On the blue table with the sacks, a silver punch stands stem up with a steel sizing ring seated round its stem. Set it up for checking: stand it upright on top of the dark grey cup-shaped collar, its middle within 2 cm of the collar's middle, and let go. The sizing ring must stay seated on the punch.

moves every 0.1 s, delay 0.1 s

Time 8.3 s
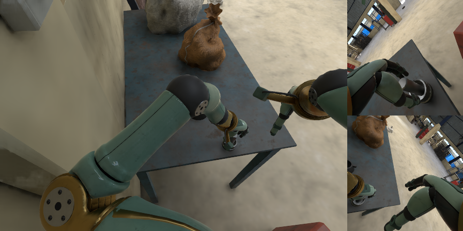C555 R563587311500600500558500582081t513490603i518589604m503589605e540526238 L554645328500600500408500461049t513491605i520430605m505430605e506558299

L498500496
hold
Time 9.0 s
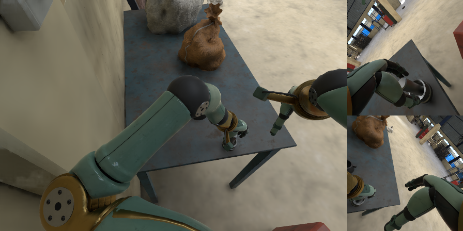C555 R563587311500600500558500582081t513490603i518589604m503589605e540526239 L554645328500600500408500461047t513490605i520431605m505431605e506558299

Lt500495500i500505500m500505500
Lt500496500i500505500m500505500
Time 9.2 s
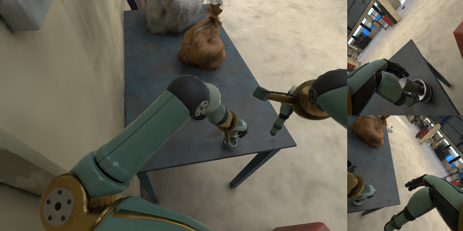C555 R563587311500600500558500582081t513490603i518589604m503589605e540526238 L555645328500600500408500461041t513488605i520434605m505433605e506558299

Lt500496500i500505500m500505500
Lt500496500i500504500m500505500
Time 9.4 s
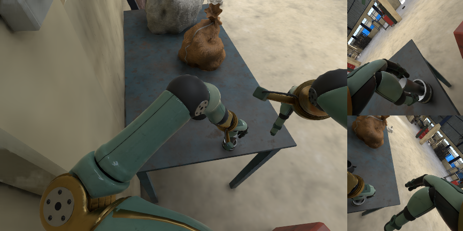C555 R563587311500600500558500582081t513490603i518589604m503589605e540526238 L555645328500600500408500461035t513485605i520437605m505437605e506558299

Lt500496500i500504500m500505500
Lt500495500i500504500m500505500
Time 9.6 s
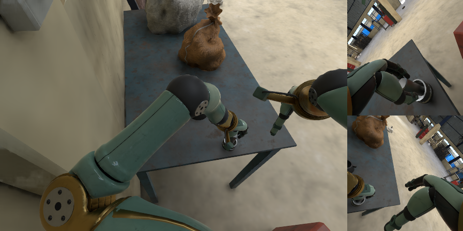C555 R563587311500600500558500582081t513490603i518589604m503589605e540526239 L555645328500600500408500461031t513483605i520439605m505440605e506558299

Lt500495500i500504500m500505500
Lt500495500i500504500m500505500
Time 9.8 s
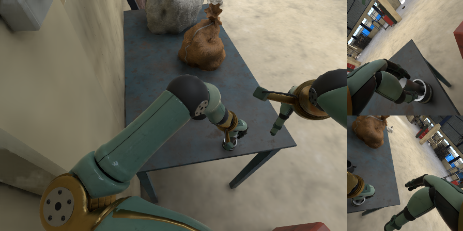C555 R563587311500600500558500582081t513490603i518589604m503589605e540526239 L555645328500600500408500461025t513480605i520442605m505443605e506558299

Lt499495500i500504500m500505500
Lt499500499i500504500m500505500
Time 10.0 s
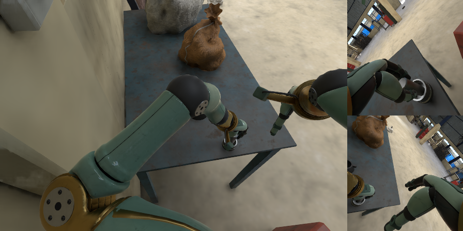C555 R563587311500600500558500582081t513490603i518589604m503589605e541526239 L555645328500600500408500461021t513479605i520444605m505446605e506558299

Li500504500m500505500
Lt500496499i500501500m500501500
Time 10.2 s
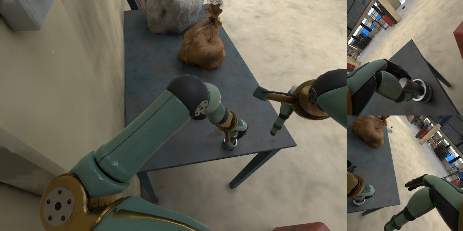C555 R563587311500600500558500582081t513490603i518589604m503589605e541526239 L555644328500600500408500461020t513480605i520446605m505447606e506558300

Lt501486497i500503499m500503498
Lt502477494i499507498m500507496
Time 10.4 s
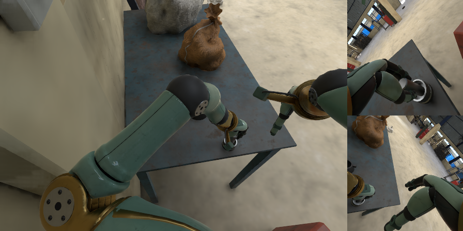C555 R563587311500600500558500582081t513490603i518589604m503589605e540526238 L554645328500600500408500461019t513478604i520446605m505448605e505558299

Lt502474491i499510496m500510495
Lt502477491
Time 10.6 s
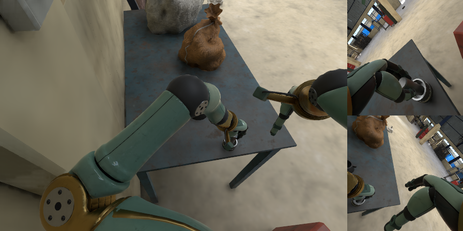C555 R563587311500600500558500582081t513490603i518589604m503589605e541526238 L555645328500600500408500461017t513476604i520446605m505447605e506558299

Lt502477492i498511496m499511495
hold
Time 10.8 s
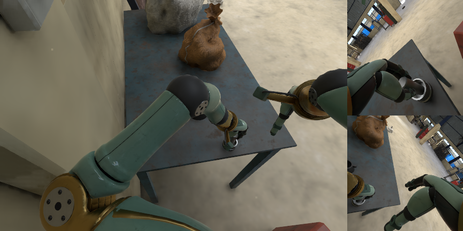C555 R563587311500600500558500582081t513490603i518589604m503589605e541526238 L555645328500600500408500461016t512476604i520446605m505448605e506558299

hold
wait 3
L500500497
